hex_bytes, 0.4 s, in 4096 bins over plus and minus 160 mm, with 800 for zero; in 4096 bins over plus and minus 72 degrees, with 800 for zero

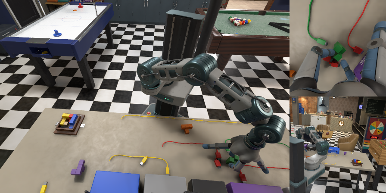R 402 651 238, 0 100 0, -42 0 -91, 33, tips 0 -26 158, 124 0 138, 0 26 158, -124 0 138. Base. Camera 695, 1 72 70, 100 -1 0

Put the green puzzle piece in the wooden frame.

7FF801825800800800D5380083E8008008008008007B17FB800800800800800800
